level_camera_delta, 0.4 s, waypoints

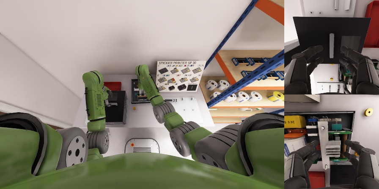R 1 724 453, 1 100 0, 6 0 -100, 68, tips 19 -42 147, 18 42 147, -18 42 147, -18 -42 146. L -253 637 313, 0 100 0, 0 0 100, 46, tips 18 31 147, 18 -31 146, -18 -31 147, -18 31 146. Base. Head 0 60. Camera 824, 0 87 50, 100 0 0

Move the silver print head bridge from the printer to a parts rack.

R501502500500500500501t500500500i500500500m500500500r500500500 L500500500500500500501t500500500i500499500m500499500r500500500 B500500500
